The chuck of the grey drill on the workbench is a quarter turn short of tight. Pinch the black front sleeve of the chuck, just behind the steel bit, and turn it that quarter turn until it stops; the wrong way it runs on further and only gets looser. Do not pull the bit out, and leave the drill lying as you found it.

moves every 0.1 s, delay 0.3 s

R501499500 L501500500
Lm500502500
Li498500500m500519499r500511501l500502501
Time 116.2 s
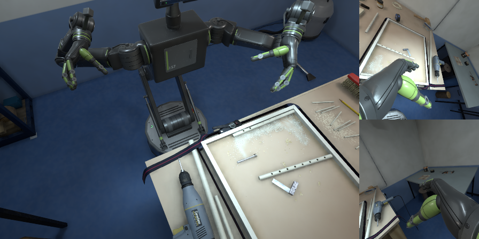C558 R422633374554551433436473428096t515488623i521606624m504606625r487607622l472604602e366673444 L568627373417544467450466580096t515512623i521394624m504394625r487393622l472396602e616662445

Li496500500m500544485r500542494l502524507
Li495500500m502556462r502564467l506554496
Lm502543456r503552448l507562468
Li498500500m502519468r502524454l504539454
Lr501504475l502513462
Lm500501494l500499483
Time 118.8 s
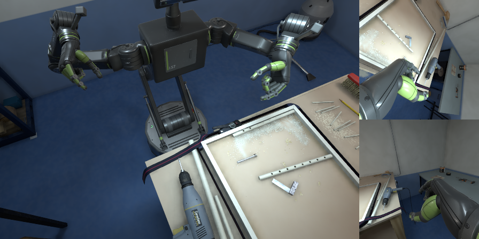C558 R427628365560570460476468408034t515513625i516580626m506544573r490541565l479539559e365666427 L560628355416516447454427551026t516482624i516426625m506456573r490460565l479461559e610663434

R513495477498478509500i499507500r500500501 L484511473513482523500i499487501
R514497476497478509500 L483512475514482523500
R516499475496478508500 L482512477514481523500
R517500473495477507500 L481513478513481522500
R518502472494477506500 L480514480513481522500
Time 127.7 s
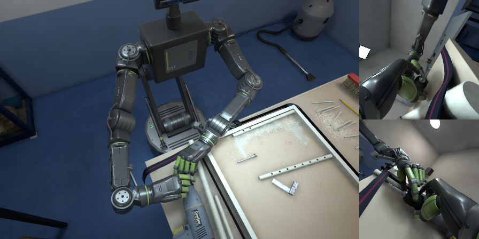C558 R503690300562577518573436522032t515514625i515578625m506543573r490540564l478540556e441674355 L502689307479565427577557528035t515488624i515420626m506457572r490460563l478461557e576681408

Re502499500 L496498502499497471500e482463490
L497499501499497470500r500500501
L498499501501499470500
L498499501503500471500
L497499501505500473500
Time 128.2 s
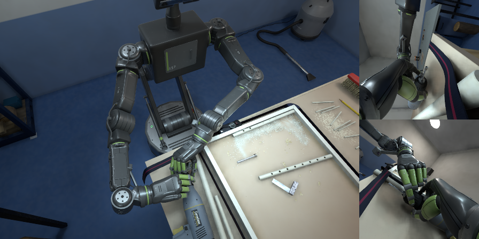C558 R503691300562577518573436522031t515515624i515578625m506544574r490540566l479539559e441674355 L501689307510568427595516528033t515487624i515420626m506457574r490460566l479461559e569663403

L497499501506500476500
L498498501505500481500
L500498502503500488500
hold
hold
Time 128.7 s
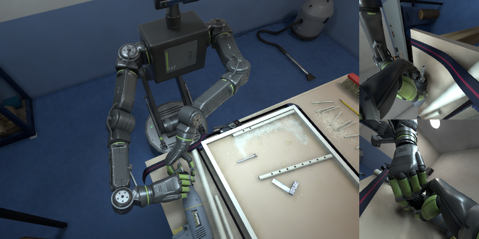C558 R503690300562577518573436522031t515515624i515578625m506544574r490540566l479539559e441674355 L501689306542560432590466527033t515487624i515420626m506457574r490460566l479461560e550653400

hold
hold
hold
hold
R500499503 L499500501
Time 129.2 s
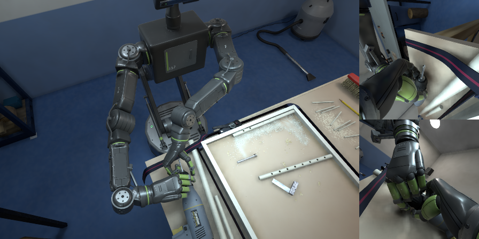C558 R504690300562577518573436522031t515515624i515578625m506544574r490540566l479539559e441674355 L501689307547558434588460526033t515487624i515420626m506457574r490460566l479461560e548652400

hold
R500499503 L500499502
hold
hold
hold
hold
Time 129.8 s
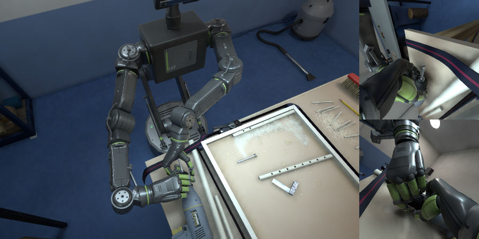C558 R503691300562577518573436522031t515515624i515578625m506544574r490540566l479539559e441674355 L501689306547558434588460526033t515487624i515420626m506457574r490460566l479461560e548652400

hold
hold
Rt500501500i500499500 Lt500499500i500501500
R500498503500501500500t500505500i500495500 L500499501t500495500i500505500
R499498502 L499499501500501500500
R498498501500502500500i500495500 Li500505500
